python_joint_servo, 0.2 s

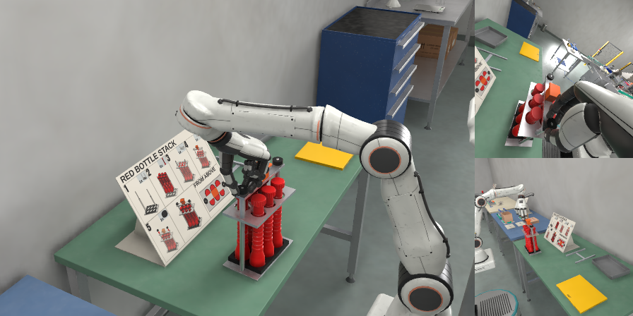R joints -16 15 76 -87 144 66, 552 19 295, 0 0 -100, -38 -92 0, 19, tips 21 46 177, 34 86 178, 8 86 177, -15 61 79, -31 60 72. Torso joints 455. Base. Camera -75 1024 1052, 47 -73 -49, -84 -54 0
arm.servo_j([-0.279, 0.268, 1.323, -1.525, 2.513, 1.152])
arm.gripper.move(0.019)
arm.move_thumb(0.021, 0.046, 0.177)
arm.move_index(0.034, 0.086, 0.178)
arm.move_middle(0.008, 0.086, 0.177)
arm.move_ring(-0.015, 0.061, 0.079)
arm.move_little(-0.031, 0.060, 0.072)
torso.move(0.455)
base.move(0.000, 0.000, 0.000)

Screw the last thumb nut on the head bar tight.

arm.servo_j([-0.281, 0.259, 1.333, -1.515, 2.489, 1.148])
arm.gripper.move(0.005)
arm.move_thumb(0.021, 0.049, 0.176)
arm.move_index(0.034, 0.084, 0.177)
arm.move_middle(0.008, 0.085, 0.176)
arm.move_ring(-0.014, 0.061, 0.080)
arm.move_little(-0.030, 0.059, 0.073)
